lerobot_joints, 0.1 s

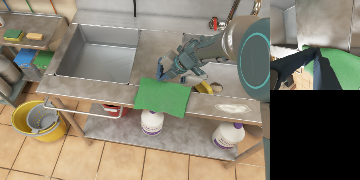R joints -12 50 91 -128 -33 -11, 662 247 935, 16 47 -87, -29 -82 -50, 0. Torso joints 264. Camera 162 234 1623, 52 13 -85, 17 -98 -4
{"j1.pos": -12.4, "j2.pos": 50.0, "j3.pos": 91.4, "j4.pos": -128.1, "j5.pos": -32.7, "j6.pos": -11.1, "grip.pos": 0, "t1.pos": 263.5}

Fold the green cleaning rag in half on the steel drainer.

{"j1.pos": -15.0, "j2.pos": 50.3, "j3.pos": 90.7, "j4.pos": -127.9, "j5.pos": -31.7, "j6.pos": -8.8, "grip.pos": 0, "t1.pos": 263.4}
